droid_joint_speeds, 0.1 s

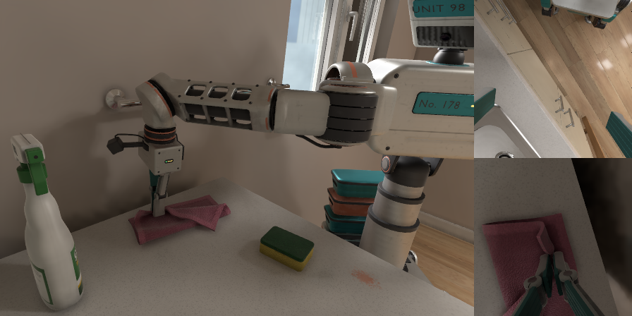R joints 98 12 90 97 53 99 -86, 315 -749 940, -7 -10 -99, -80 -59 11, 4. L joints 119 -3 -95 76 -99 110 -138, 488 -84 1083, 0 0 -100, 0 100 0, 144. Torso joints 261. Camera 882 -575 1309, -93 1 -38, -1 100 5

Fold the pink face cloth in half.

[0.00, 0.01, 0.01, -0.01, 0.01, 0.00, -0.01, 0.89, 0.00, -0.01, 0.00, -0.01, 0.00, 0.00, 0.00, 0.00, 0.000]
